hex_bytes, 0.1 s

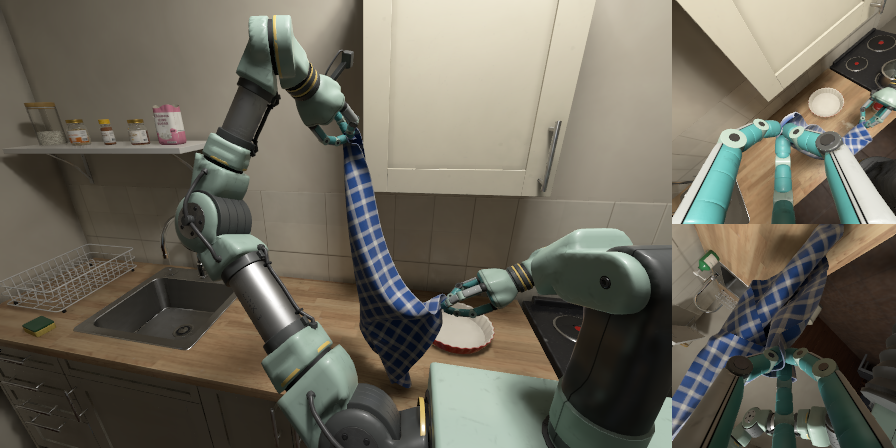R 256 456 606, -84 52 14, -7 16 -98, 1, tips 0 -8 148, 4 5 148, -10 6 149. L 19 57 672, 46 59 67, 85 -8 -52, 4, tips 0 6 147, 11 -6 147, -9 -7 147. Camera 786, -1 37 93, 100 3 0

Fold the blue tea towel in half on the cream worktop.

7A38237688368B67D3EC780080080080080080080080080075A7327FC8397DE728FC4800800800800800800800800800
